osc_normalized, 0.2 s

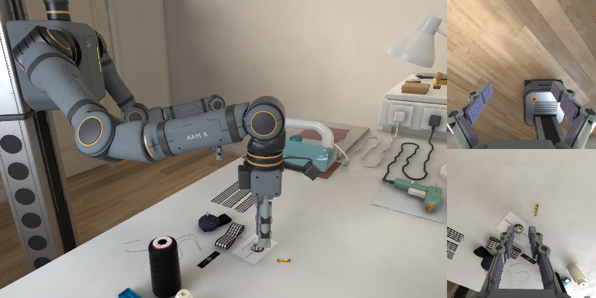R 528 -545 785, 1 0 -100, -15 -99 0, 28. L 532 216 653, 0 0 -100, 0 -100 0, 106. Camera 384 -1044 1148, 13 93 -35, 99 -14 -2

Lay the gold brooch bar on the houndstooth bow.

[0.048, -0.057, -0.009, -0.006, -0.026, -0.010, 0.56, 0.000, 0.000, 0.000, 0.000, 0.000, 0.000, -1.00]
